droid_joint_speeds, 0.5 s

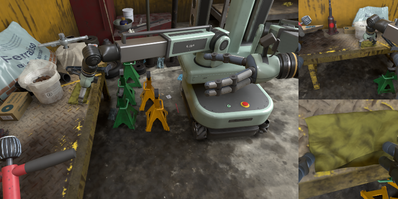R joints 67 97 194 -21 -79 120, 238 -833 477, -20 -42 -89, -98 14 15, 95, tips 0 -57 145, 12 56 147, -12 53 147. L joints -29 106 244 76 -81 19, 540 -370 759, -27 -95 -18, -96 28 0, 126, tips 0 75 145, 12 -74 147, -12 -74 147. Torso joints 106. Camera 916 -546 1024, -73 3 -68, 8 100 -4

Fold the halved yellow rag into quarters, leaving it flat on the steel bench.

[0.02, -0.01, -0.007, 0.04, 0.04, 0.00, 0.25, 0.000, 0.000, 0.000, 0.000, 0.000, 0.000, 0.000, 0.000, 0.000, 0.00, 0.00, 0.000, 0.00, 0.00, 0.00, 0.00, 0.000, 0.000, 0.000, 0.000, 0.000, 0.000, 0.000, 0.000, 0.000, 0.000]
